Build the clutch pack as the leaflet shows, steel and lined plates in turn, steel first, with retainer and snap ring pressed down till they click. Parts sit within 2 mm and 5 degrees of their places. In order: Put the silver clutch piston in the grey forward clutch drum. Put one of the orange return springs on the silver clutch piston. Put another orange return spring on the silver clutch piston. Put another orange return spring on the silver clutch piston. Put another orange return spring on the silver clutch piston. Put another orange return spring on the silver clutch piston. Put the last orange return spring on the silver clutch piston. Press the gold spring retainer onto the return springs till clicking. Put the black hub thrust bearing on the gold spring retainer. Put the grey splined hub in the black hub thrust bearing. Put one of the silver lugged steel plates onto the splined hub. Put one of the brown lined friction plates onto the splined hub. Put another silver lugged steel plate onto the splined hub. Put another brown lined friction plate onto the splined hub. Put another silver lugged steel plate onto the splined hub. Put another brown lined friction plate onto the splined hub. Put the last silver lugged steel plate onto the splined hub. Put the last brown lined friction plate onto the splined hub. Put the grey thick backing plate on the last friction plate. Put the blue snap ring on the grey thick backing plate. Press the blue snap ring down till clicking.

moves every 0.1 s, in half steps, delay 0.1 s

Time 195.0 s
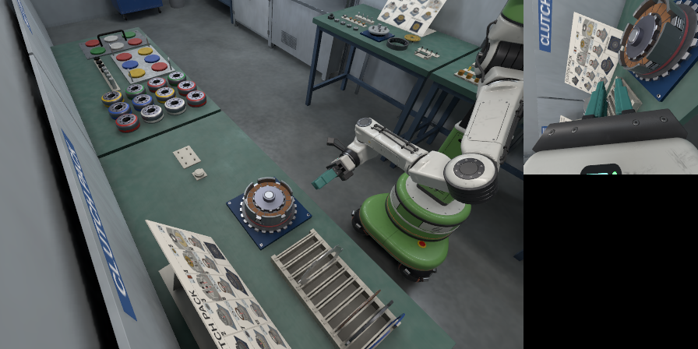C549 R548674387421529446488580559018e626620350

R543496443534488513500e595496465
R543498443534486513500
R542498441534486513500
R540498442534486513500
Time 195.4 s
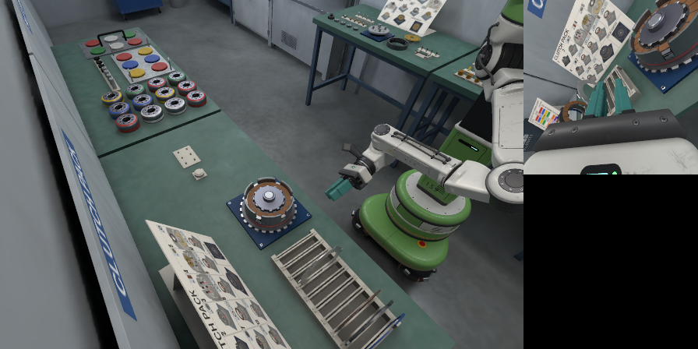C549 R557673375423535447476561575018e646619342

R538502440534486513500
R533504437534484513500
R528506434534484513500
R522508434534484513500
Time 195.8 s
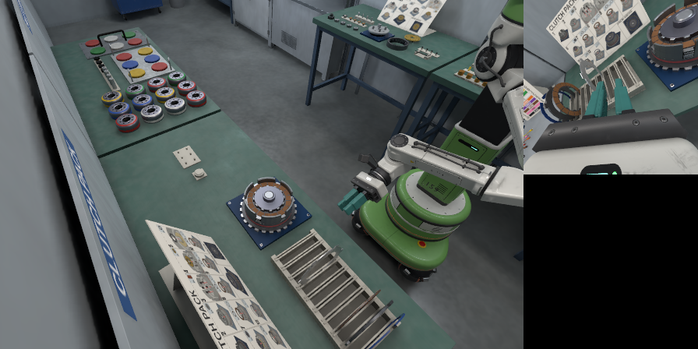C549 R565674363425541448462538584018e664616338

R511514432533484511500
R502520434533484511500
R487526439531482511500e524516507
R474530448529484510500e506524509
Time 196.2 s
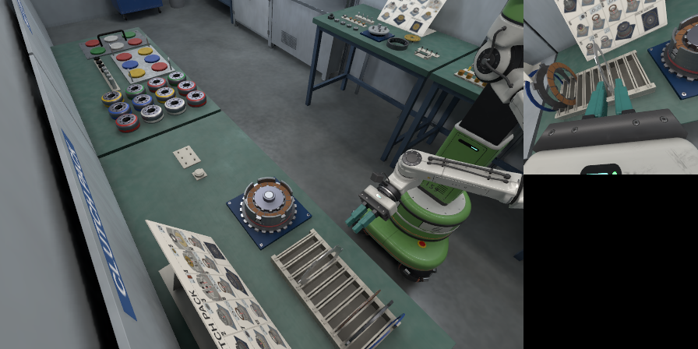C549 R568677349427547450450514585018e676614338

R471526463518490506500e489520507
R476518477507496503500
R488510490
hold
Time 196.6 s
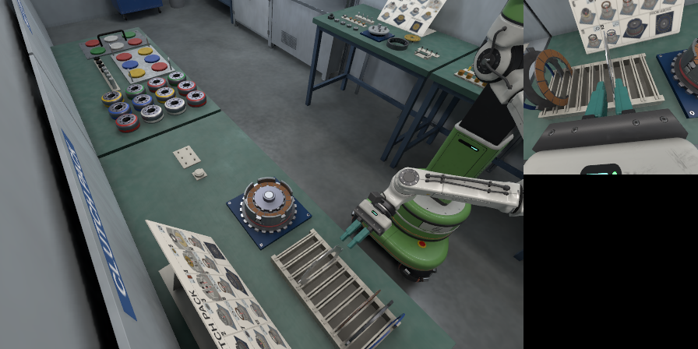C549 R563682341429550450443500582018e675618339

hold
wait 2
R498500498
R494500499
R491502498
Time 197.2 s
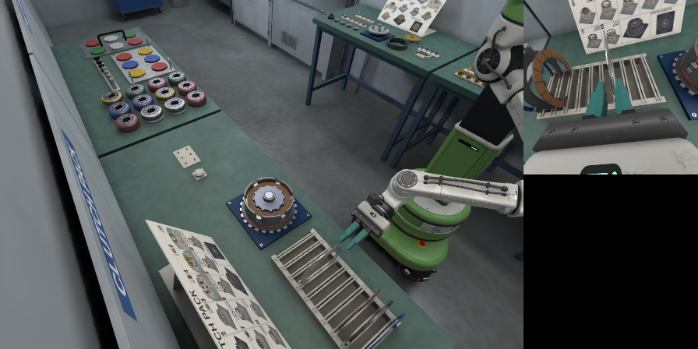C549 R562682340429550450443500582018e675618340

R491502498
R491504496
R491504496
R492504493
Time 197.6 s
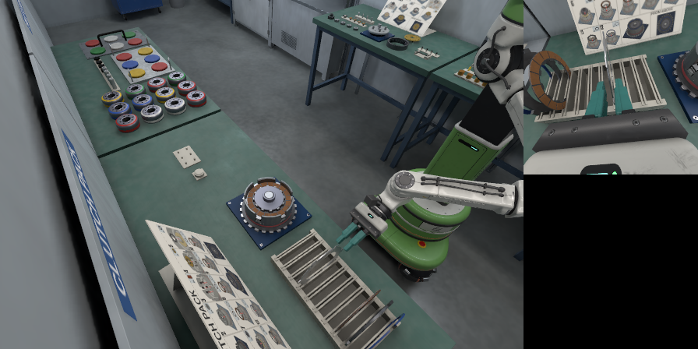C549 R560683339429550450443500582018e673618339

R493504495
R493504495500500500482
R495504495
R497502497
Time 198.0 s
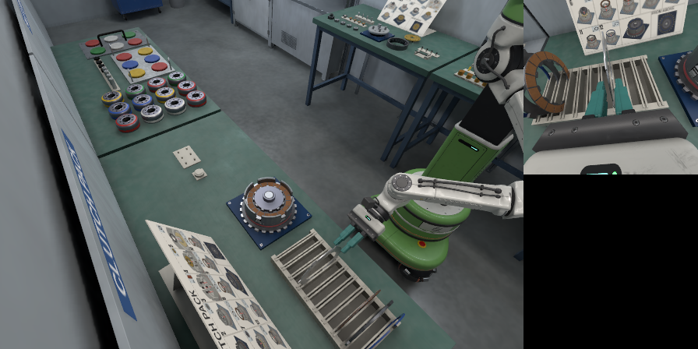C549 R559684338429550450443500582018e671619340

hold
hold
hold
hold
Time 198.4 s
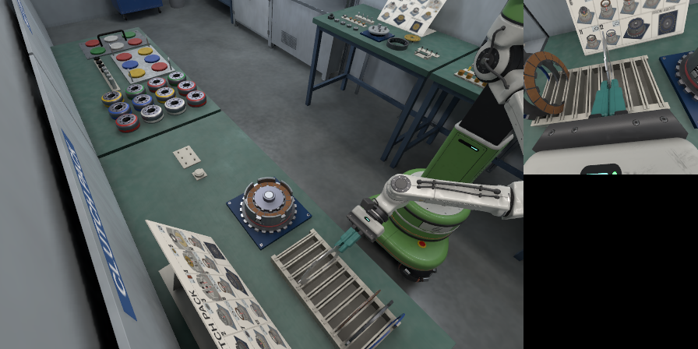C549 R558684338429550450443500582003e671619340

hold
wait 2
R498486502
R498472502
R498450500
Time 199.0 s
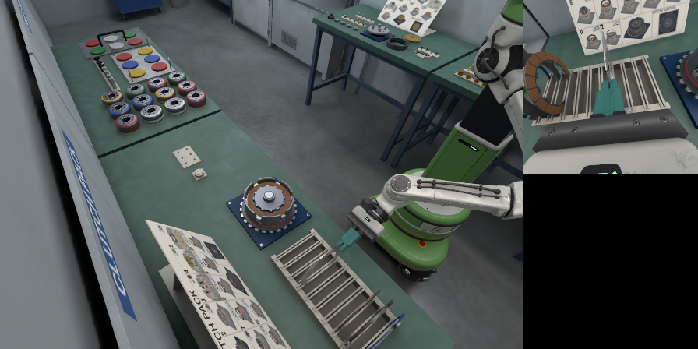C549 R559684338429550450443500582002e671618339

R498438502498502500500
R494432510489508498500
R489434517478512495500
R482444531472516492500
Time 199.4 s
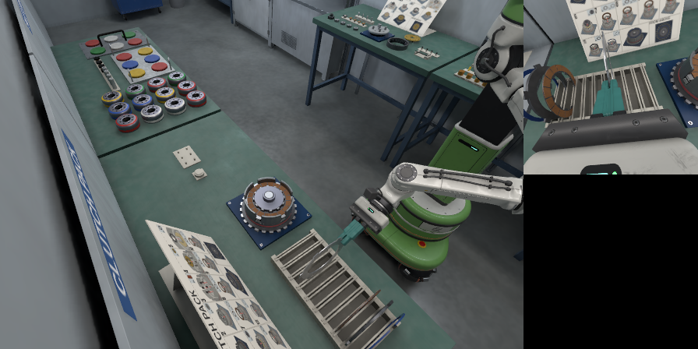C549 R558673339429550451444503583002e670609336

R473458545469518490500
R469472556467518491500
R466480559467516489500
R466486561467514489500
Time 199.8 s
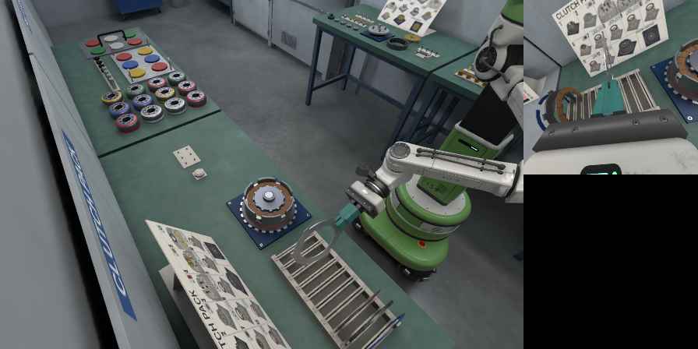C549 R553664347426544449456525586002e660602335

R464490561467514489500
R467494563467516489500e426504516
R466496561467516489500e423506523
R466498561467514489500e420502526
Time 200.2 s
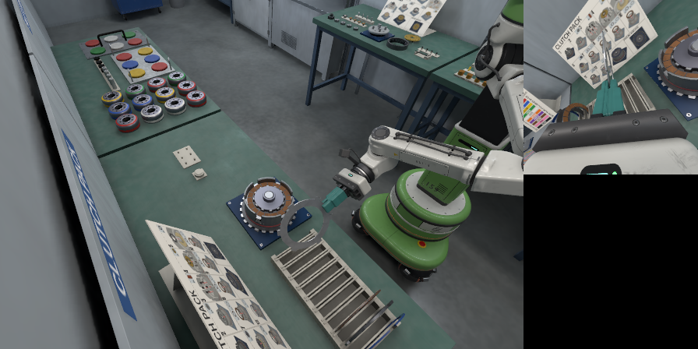C549 R546662360424539447468548581002e644601337

R466498561467514489500
R467502563467512489500
R466504561465512489500
R466506561465512489500
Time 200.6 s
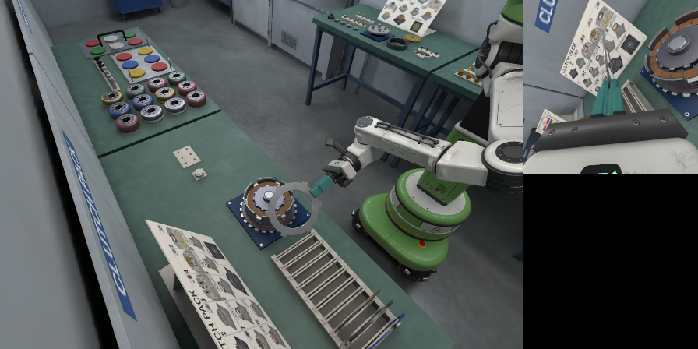C549 R539662372422533446481569570002e627601344

R468508560465512489500
R468514560466510487500
R468518558466510487500
R469522556464508487500
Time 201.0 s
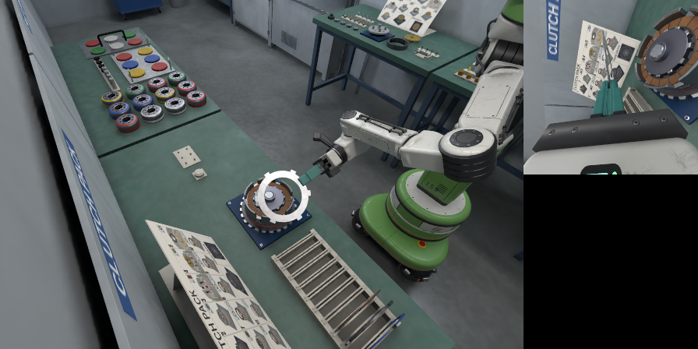C549 R532664385421526445493585552002e610602354

R471528554465508489500
R474538549465508489500
R477544542464508487500
R483552533466508487500
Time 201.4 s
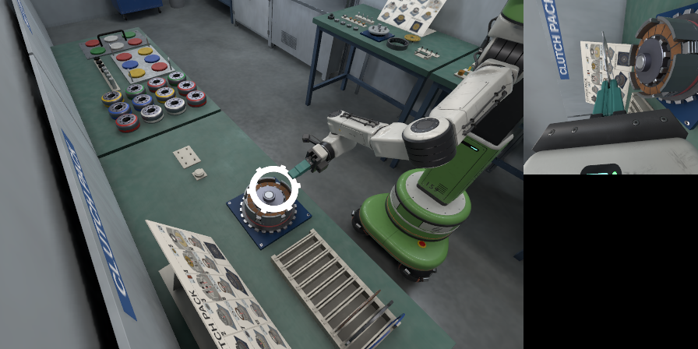C549 R526670395419519444503596529002e597606367

R489556523471506488500
R496550511482504494500
R499534504
R500518500498500500500
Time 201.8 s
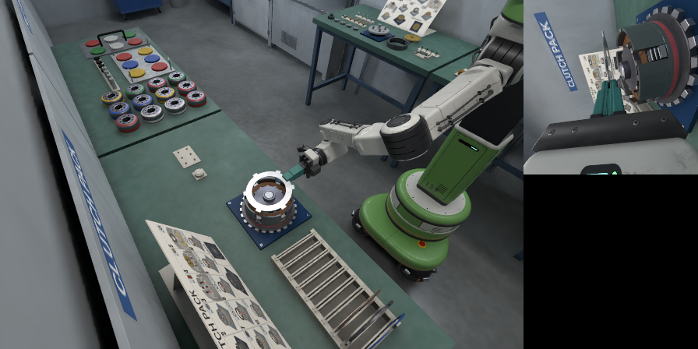C549 R523682401418515444512599509002e591612378

R500506502
hold
hold
hold
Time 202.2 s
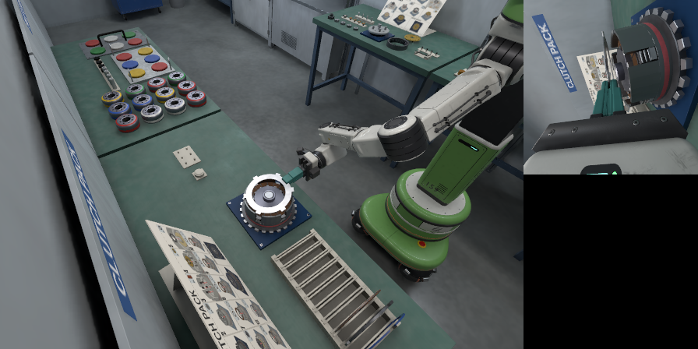C549 R523684401418515444512599508002e591614379

R502502500
R502508500
R502512500
R500514502500500500510
R500512502500500500507
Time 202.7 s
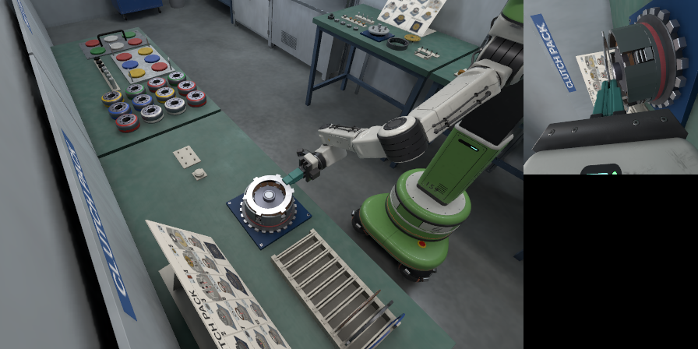C549 R523686401418515444512599509002e592615379

R500510500
R502506500
hold
R507500503
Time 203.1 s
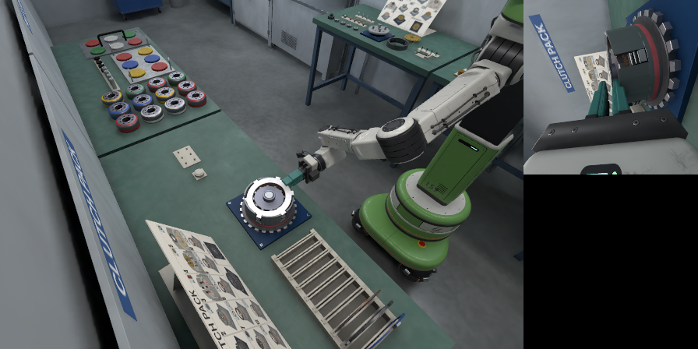C549 R523688401418515444512599509012e592617380

R512496508
R517496511
R517494513
R517490513
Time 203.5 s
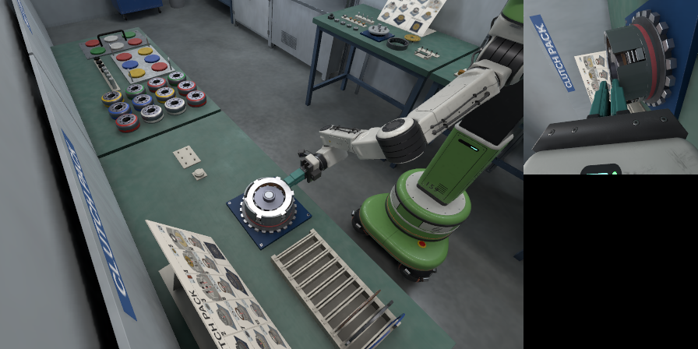C549 R525688402418515444512599509009e592617380

R514488509
R507492505
R502496502
hold
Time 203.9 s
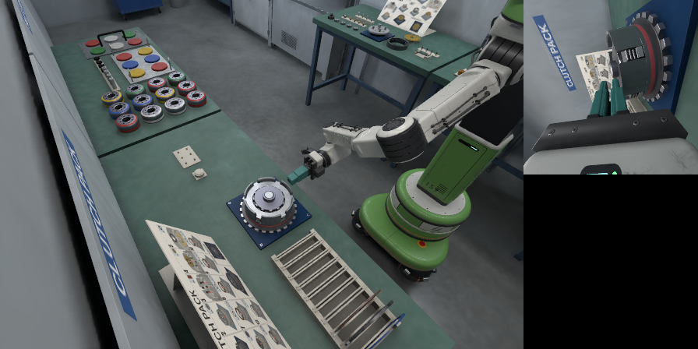C549 R528686404418515444512599509008e592616380

hold
R507488503505498503509
R517472502511498506500
R533456493520496508500
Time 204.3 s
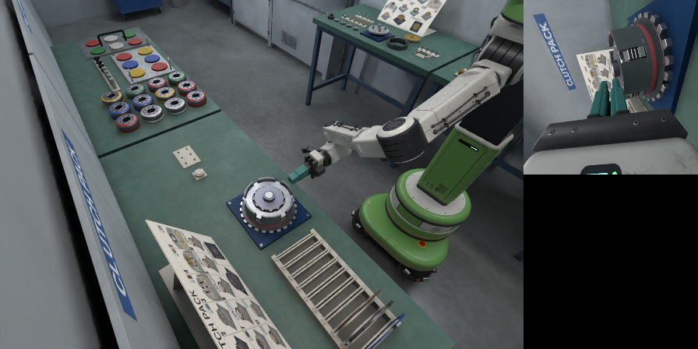C549 R529684404419515444511599511008e592616380

R548446477527494510500
R562448457534492513500e552474421
R569458442536492515500
R570470429536492515500
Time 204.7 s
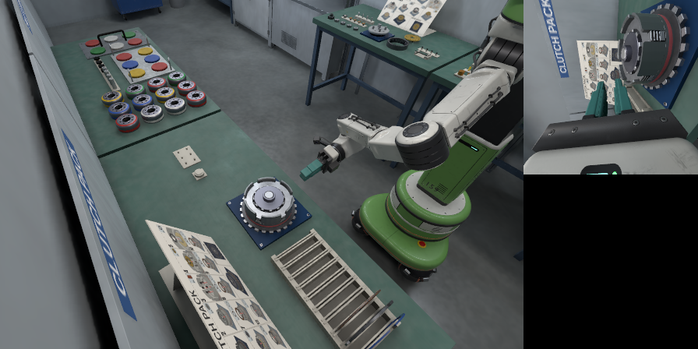C549 R540674398420521444503595531017e598610368

R569478423536490515500
R568488417536490515500
R565492416536490515500
R565496416536488515500
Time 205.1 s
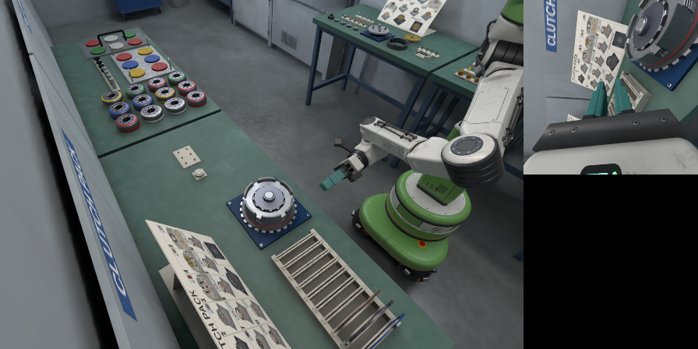C549 R554670382421527445491583555017e616605351

R563498416538488514500e620472441
R563500414536488515500e626472449
R562502412536486513500e630470459
R561504413536486513500e655488470
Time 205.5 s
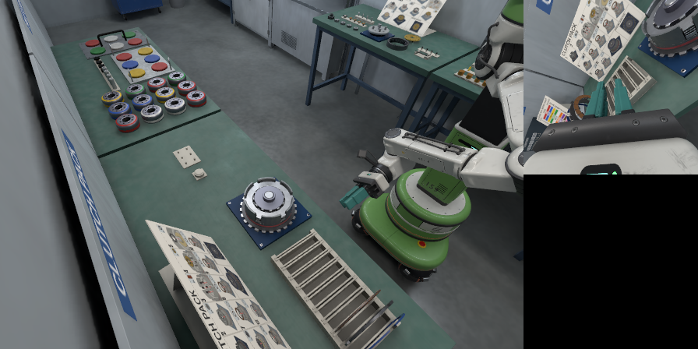C549 R567670364422533446477564573017e640599338

R558504411536486513500e685512485
R556508410536484513500e685524504
R551508409536484513500e662518519
R547510406536484515500e628506525
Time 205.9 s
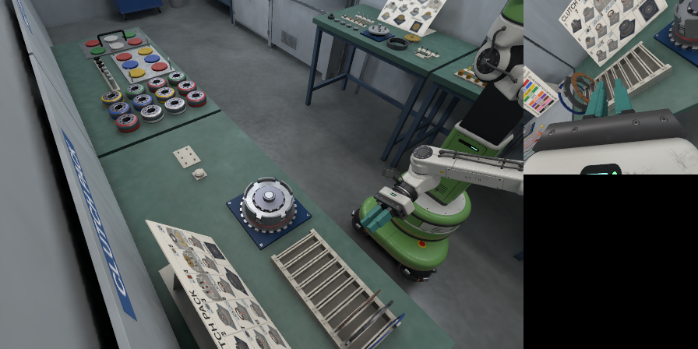C549 R579672346425540447463541583017e675600335

R544514404534484515500e607506528
R534518402534484513500e577508526
R522524405533484511500e545506517
R501530412531484511500e507504503
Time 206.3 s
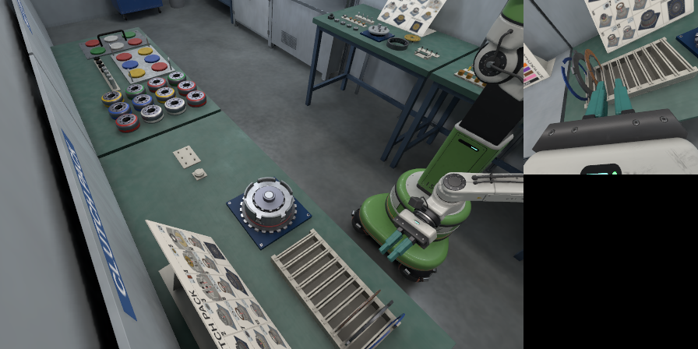C549 R587675326427546449450516585017e698602340

R485536421526486508500
R476532446515490505500
R477522468
R487510487
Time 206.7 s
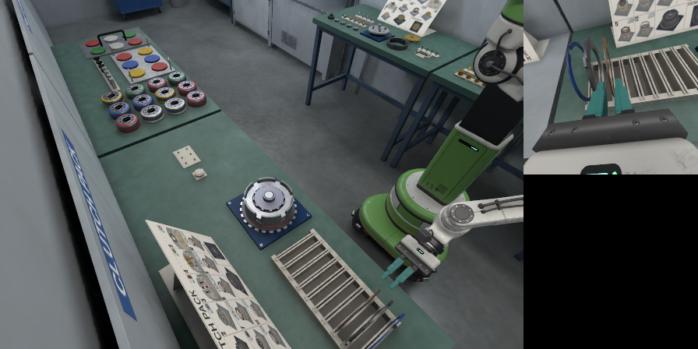C549 R584682312429550450443500582017e695603340

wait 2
R500498502
hold
R498500500
R495502497
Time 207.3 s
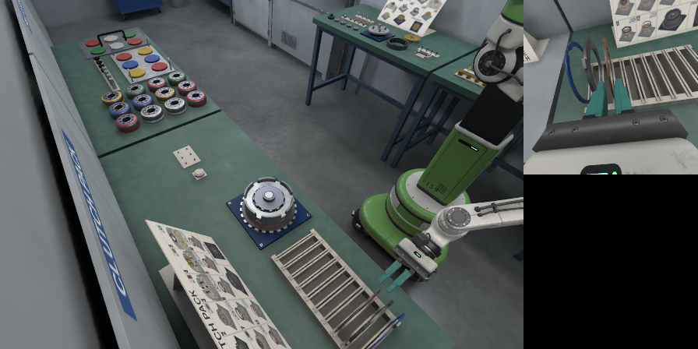C549 R583683311429550450443500582017e693604339

R493504495
R493504495502502500500
R493504495
R493504495
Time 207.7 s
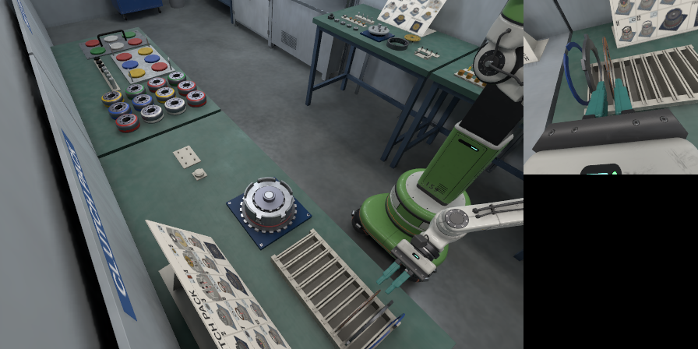C549 R582683310429550451443500582017e692604339

R493506495
R493504495
R493504495500500500482
R493504497
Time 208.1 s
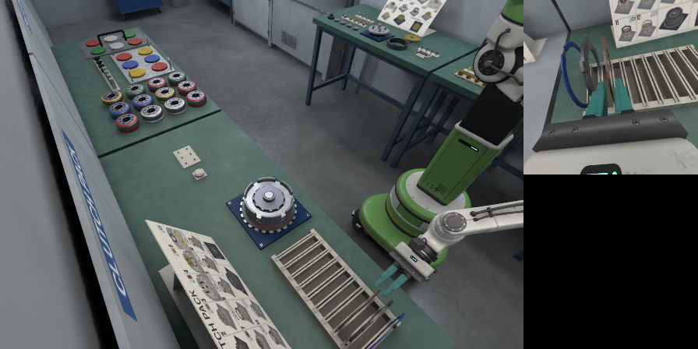C549 R580684309429550451443500582017e690605338

R495502497
hold
hold
hold
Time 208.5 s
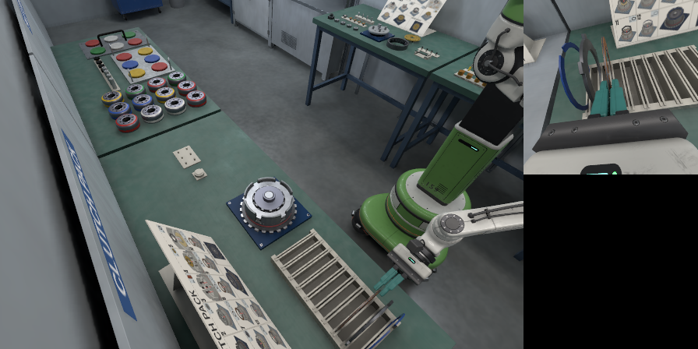C549 R579685308429550451443500582003e689605338

hold
hold
Re507512505
Re514522509
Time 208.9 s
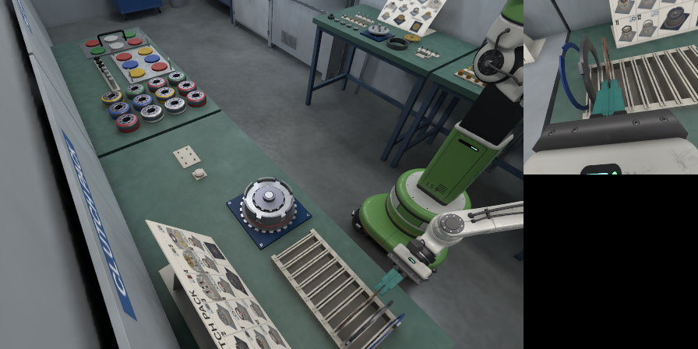C549 R579685308429550451443500582003e689605338

Re517528513
R500494502
R500482502
R500464500e505482497
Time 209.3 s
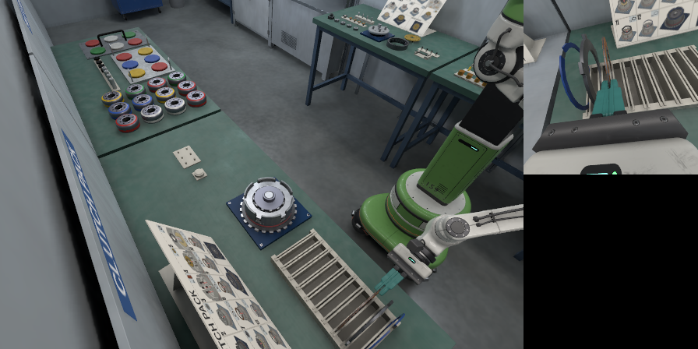C549 R579684308429551451443500582003e691609340

R498446500e509466494
R498432502496502501500e509458494
R492420512485508499500e516464498
R485422526476512495500e517490504
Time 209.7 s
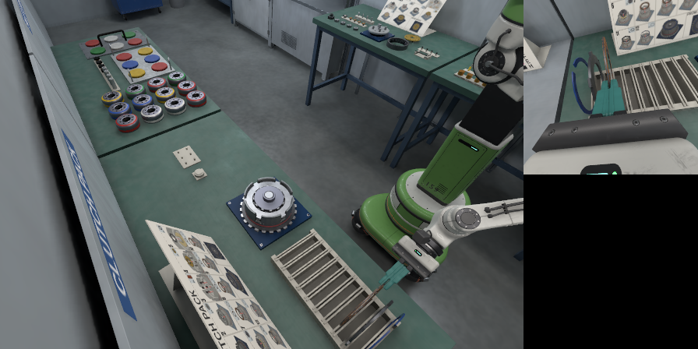C549 R579673309429550451444502583003e692602338

R471432545472514492500e504502501
R461448564469516490500e480502494
R452462578467518491500e457502489
R449474585467516489500e446510487
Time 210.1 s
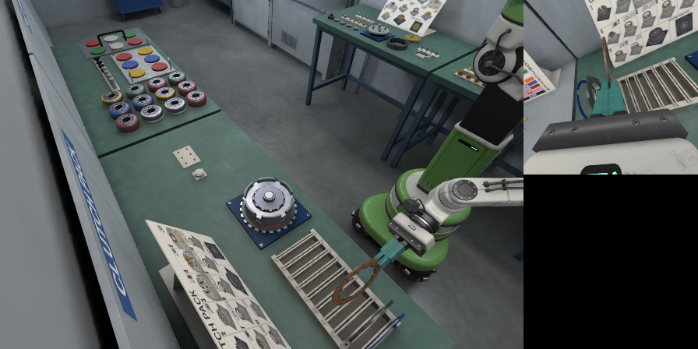C549 R573660319427545449454523586003e692599338

R446484588467516489500e432522490
R446490588465516489500
R448496589465516489500
R448500589465514489500
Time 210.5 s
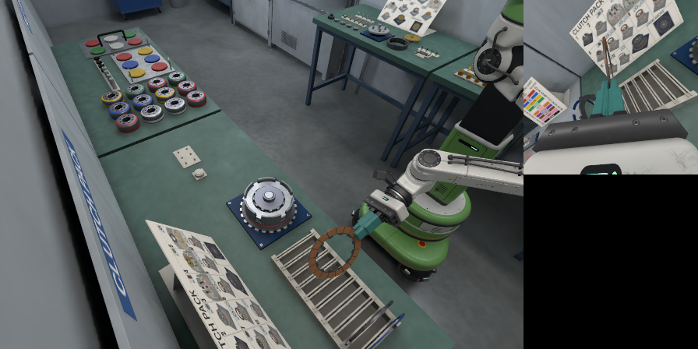C549 R562657337424538447467547582003e679602336

R446504590467514489500
R446506588466512487500
R448506587464512487500
R448510589464512487500
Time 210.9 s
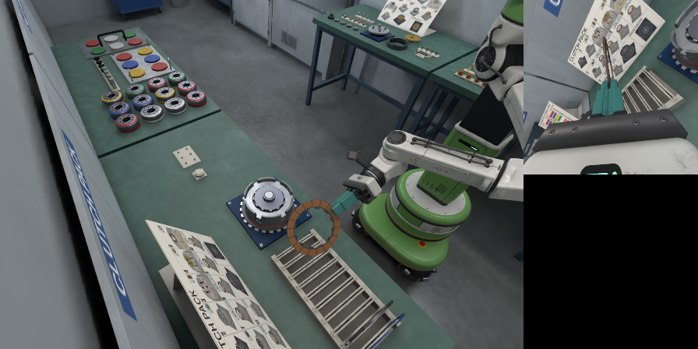C549 R550658355423532446479568570003e658606336

R448514589465512489500e381516535
R448514587465510489500e379512543
R450518587464510487500e385516552
R449522585464510487500
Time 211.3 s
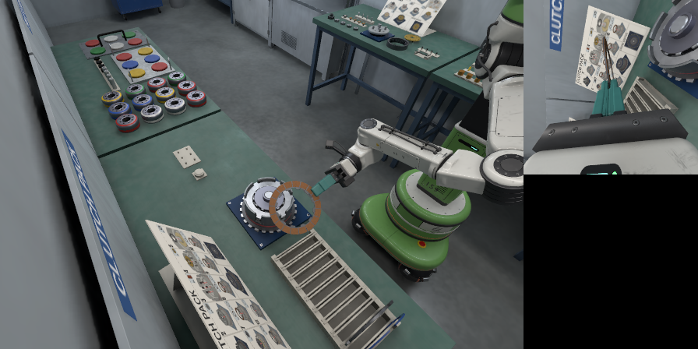C549 R540662373421525444491585552003e633609343

R451528585464510487500
R453534582464508487500
R456544577464506487500
R460552570464506487500
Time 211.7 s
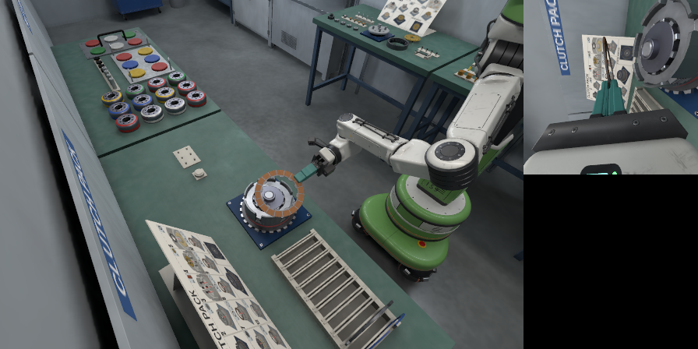C549 R529668391420519444502596529003e612614356

R469564554467506489500
R480566537475504491500
R490554519487502495500
R497532507
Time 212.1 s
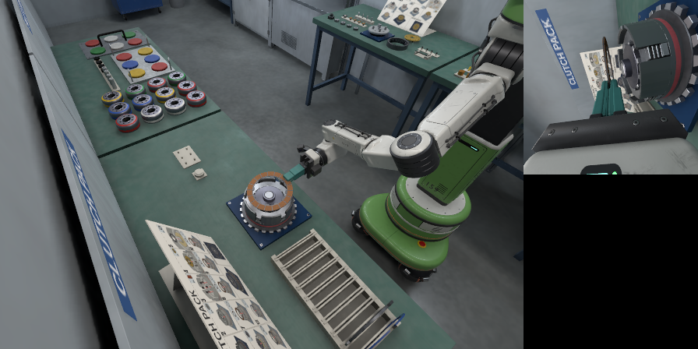C549 R523681401419513443510599508003e600621372

R500514502
hold
hold
hold
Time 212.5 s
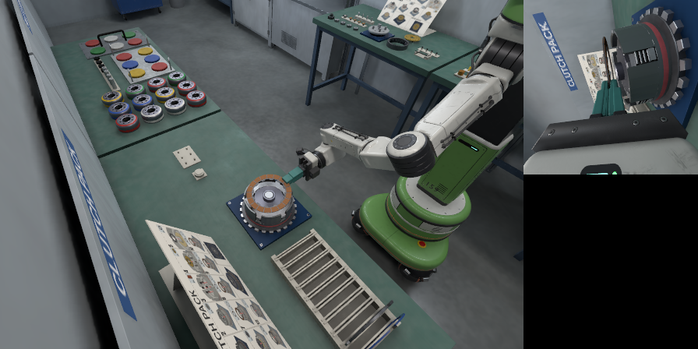C549 R523684401419513443511599508003e599624375

R502502498500502502500
R502508498
R502512498
R500512500500500502510
R500512500500500502506
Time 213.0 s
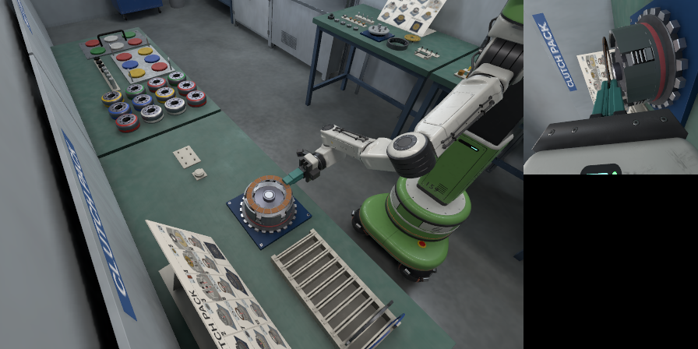C549 R523686401418513444511599508003e600624374

R502510500
R502504500498500500500
R502500502
R505502505
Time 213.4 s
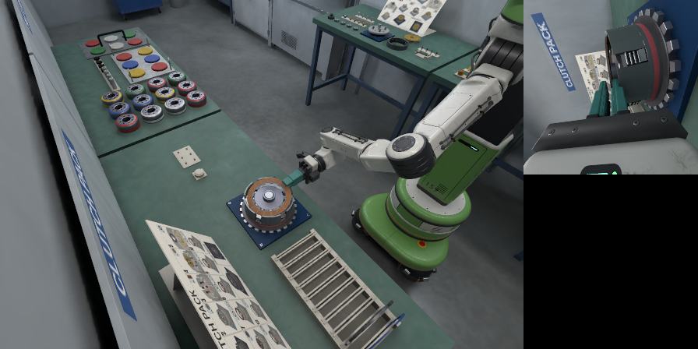C549 R523688401418513444510599508012e600626375

R510498508
R517496511e506506499
R517496513
R517492513
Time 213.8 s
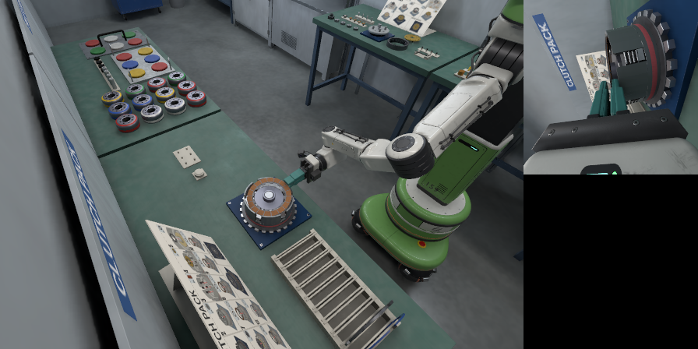C549 R525688402418513444510599508008e600626375

R515488511
R509490504
hold
hold
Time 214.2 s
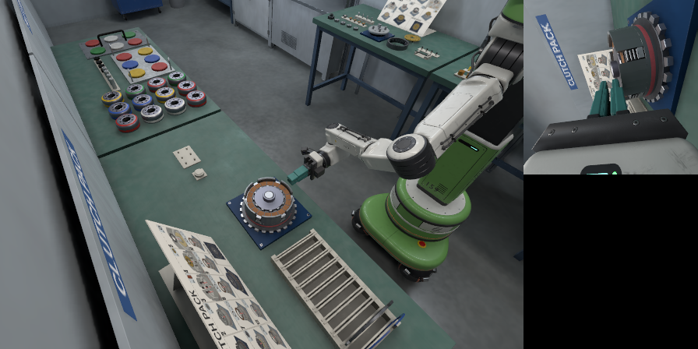C549 R528686404418513444510599508008e600626375

hold
R507488503504500501510
R515476503511498504500
R531458493518498506500
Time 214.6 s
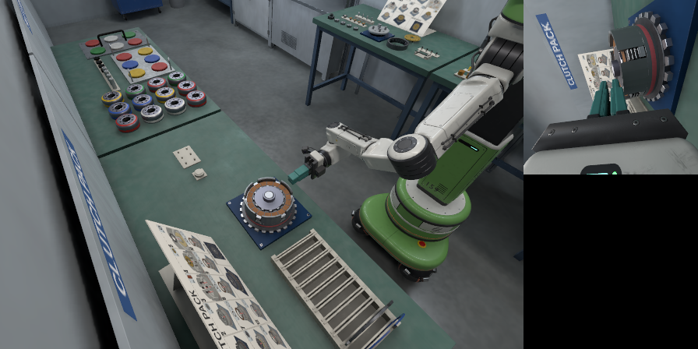C549 R529685404418514444510599510008e601626374

R545448480525496509500
R558448458529494512500
R565458443534492513500
R571470431536492513500e589480419
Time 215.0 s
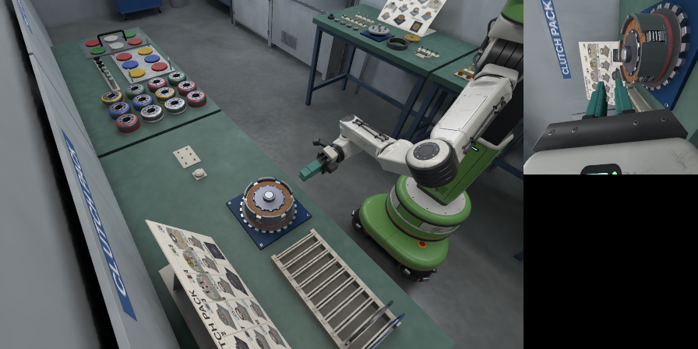C549 R539675398419518444502596528018e607621364

R569476423534492513500e600480423
R568484419534492513500
R566490418534490513500
R563492416536490515500
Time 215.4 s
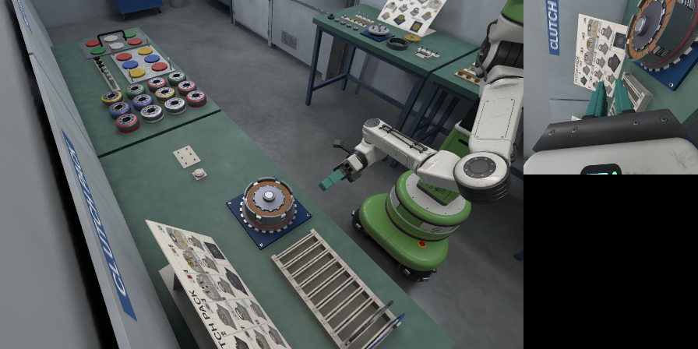C549 R553671383420525445492586551018e627616348

R563496414534490513500
R563498414534490513500
R563500414534488513500e625466470
R560500411534488513500
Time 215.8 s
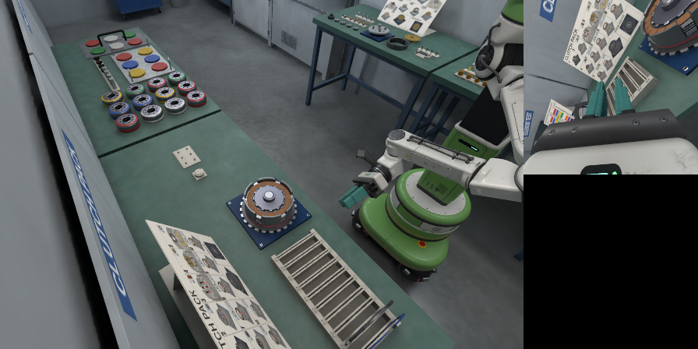C549 R566670365422531446480569569018e651609338

R560502411535488511500
R558504411535486511500e614458497
R556506410533486511500e628488515
R553508408533486511500e639508528
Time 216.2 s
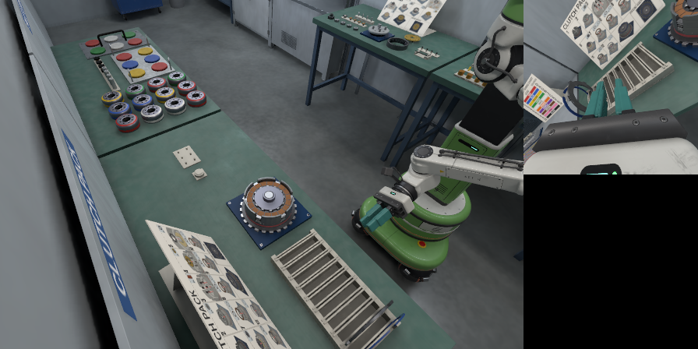C549 R579671347424538447467548581018e675600335

R553510406533486511500e620506533
R547510406533484511500e595504532
R540514405531484511500e565498525
R532518403531484511500e534490513
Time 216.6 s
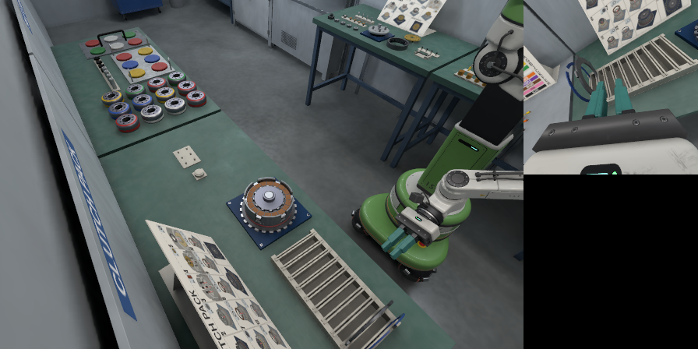C549 R589673327426544449455525586018e700602341

R520524405531484511500
R499530414526486508500
R482534428522488505500
R475528452513494503500
